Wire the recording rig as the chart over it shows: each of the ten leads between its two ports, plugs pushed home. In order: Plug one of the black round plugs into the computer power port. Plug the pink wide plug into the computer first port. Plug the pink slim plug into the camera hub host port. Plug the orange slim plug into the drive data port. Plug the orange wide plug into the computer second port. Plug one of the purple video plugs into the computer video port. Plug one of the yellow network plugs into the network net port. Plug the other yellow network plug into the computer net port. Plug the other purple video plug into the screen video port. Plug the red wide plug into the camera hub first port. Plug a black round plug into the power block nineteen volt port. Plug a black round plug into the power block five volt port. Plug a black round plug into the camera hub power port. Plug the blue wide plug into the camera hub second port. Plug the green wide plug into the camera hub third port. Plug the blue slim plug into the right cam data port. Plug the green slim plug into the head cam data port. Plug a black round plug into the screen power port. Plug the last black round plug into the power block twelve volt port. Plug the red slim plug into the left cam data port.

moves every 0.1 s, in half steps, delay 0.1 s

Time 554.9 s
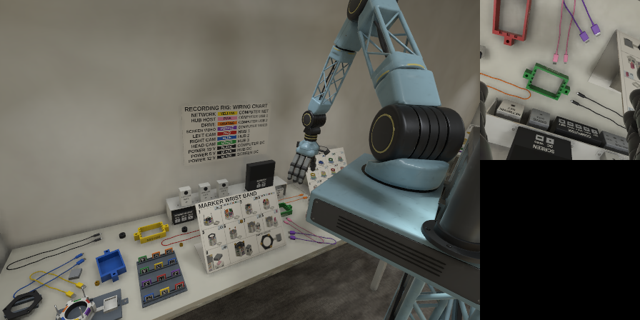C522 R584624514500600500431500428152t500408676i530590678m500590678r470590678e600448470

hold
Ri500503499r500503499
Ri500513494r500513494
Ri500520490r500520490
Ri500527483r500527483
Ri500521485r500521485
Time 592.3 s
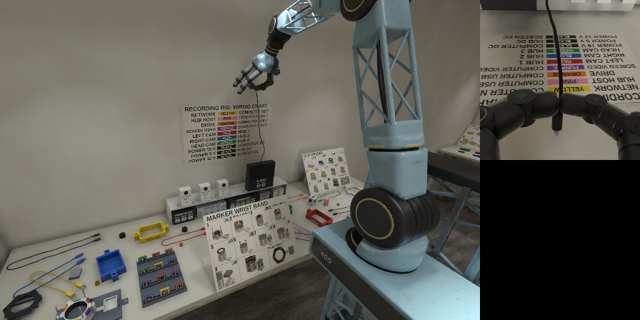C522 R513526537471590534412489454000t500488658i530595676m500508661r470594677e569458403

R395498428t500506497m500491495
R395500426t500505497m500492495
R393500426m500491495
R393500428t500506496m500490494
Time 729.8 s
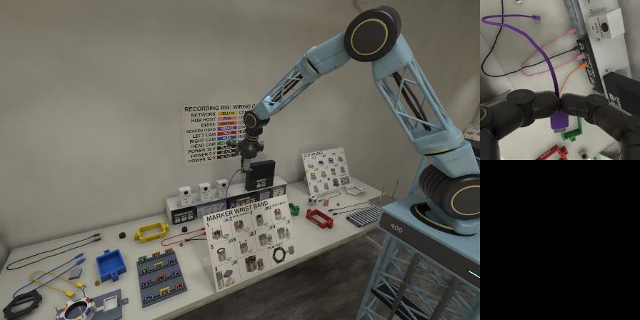C522 R504614499485595529497470595000t500487658i530608669m500509660r470608669e579477415

R585566502500498500500i500493503m500494497r500492504
R587554504500494500500i500494503r500493503
R590534509501486496500i500495502r500495502
R587520513502478492500
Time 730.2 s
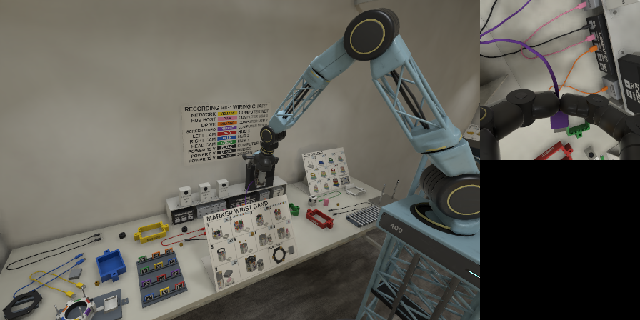C522 R522629500485594529496470595000t500487658i530599674m500509660r470599674e582476422

R576512516503466488500
R562506524503456484500
R546508526506450483500i500499501r500499501
R528516524508446481500
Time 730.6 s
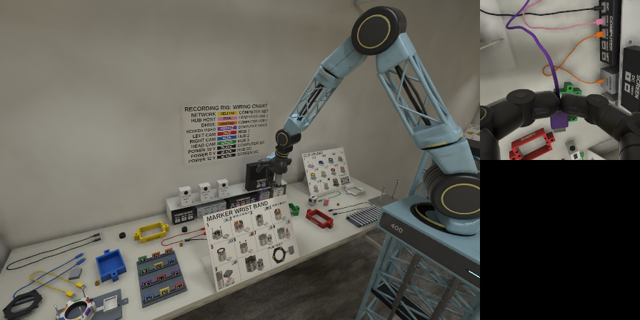C522 R541634504485595528470469590000t500487658i530596675m500509660r470596676e591473432

R511522523508444481500
R503526523510444482500
R499528522512442484500
R496530520512440484500
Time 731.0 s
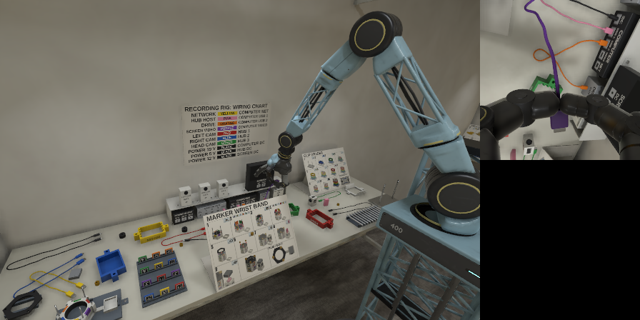C522 R545637508486595528436470571000t500487658i530595676m500509660r470595676e593475439

R492534519511440486500
R488536518511440486500
R488534518513438486500
R486528517513436488500
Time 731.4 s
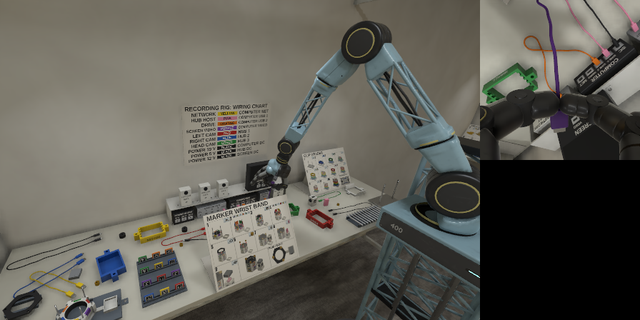C522 R543645513484594529407476527000t500487658i530595676m500509660r470595676e591481447

R482524525510436490500
R480524537508440491500
R476536544506450493500
R473552549501460496500
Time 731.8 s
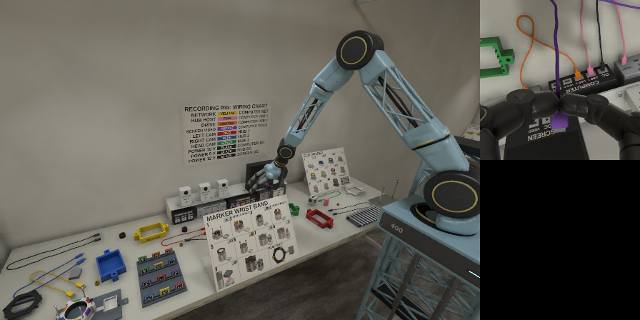C522 R540651518479594529403483485000t500487658i530595676m500509660r470595676e593486458

R470572553496474499500
R471584557491486502500
R472590553489492504500
R472588553489496506500e531606595
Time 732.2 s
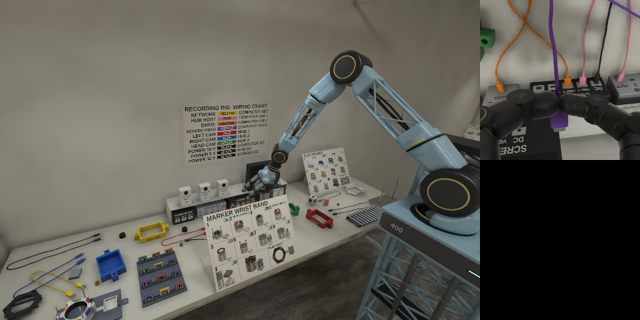C522 R532666530476595521410486459000t500487658i530595676m500509660r470595676e598502479

R473590549489498506500e518608578
R475592542489498504500e514610566
R481586533493498503500e511600553
R488576526495498503500e508586541
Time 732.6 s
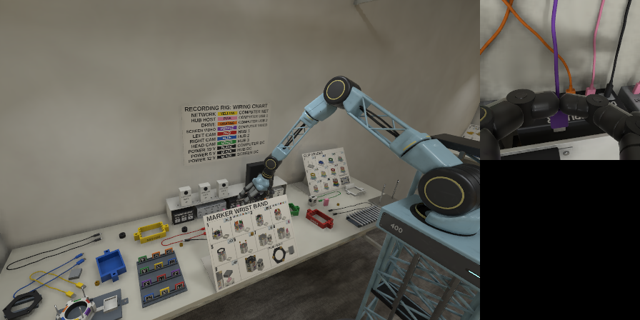C522 R527683539474596513411481458000t500487658i530595676m500509660r470595676e603525497

R494560519e501564525
R497548512e497546514
R499526506
Rm500495498
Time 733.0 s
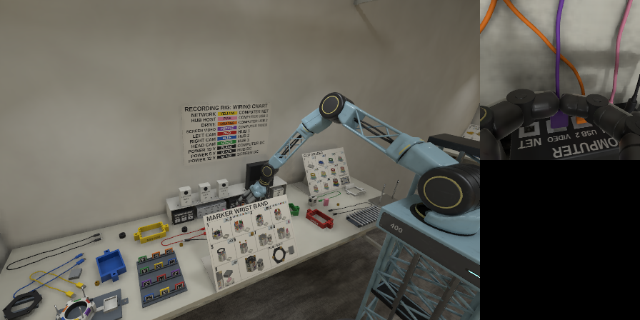C522 R525699545472596509412479457000t500487658i530595676m500509660r470595676e604540503

Rt500503498i500504498m500497498r500504498
Rt500502499i500509496r500509495
R500500498i500511494r500511494
R501502496491498494500i500509495r500510495
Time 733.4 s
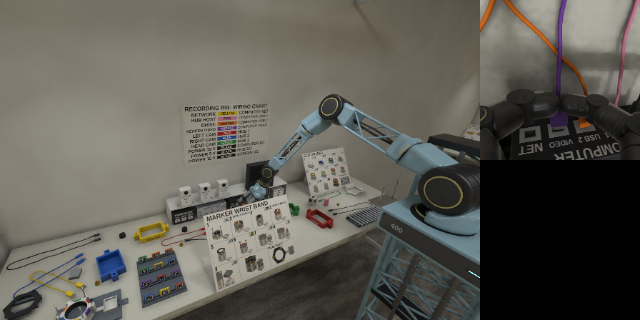C522 R525700545472596510412479457000t500487658i530597675m500509660r470597676e603541503

R503502497482496490500i500506496r500507496
R504502499485496493500
hold
R498498498m500497499
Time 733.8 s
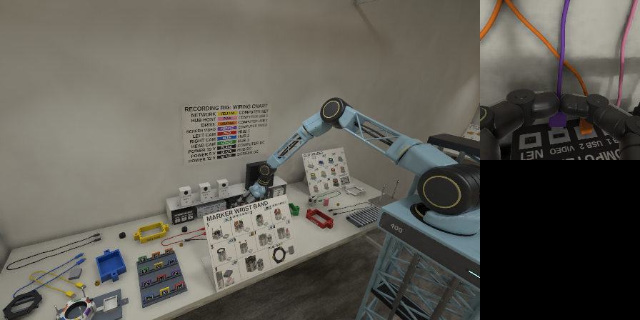C522 R525701544477597501412479457000t500487658i530608669m500509660r470609669e607546506

hold
Ri500501499
hold
hold
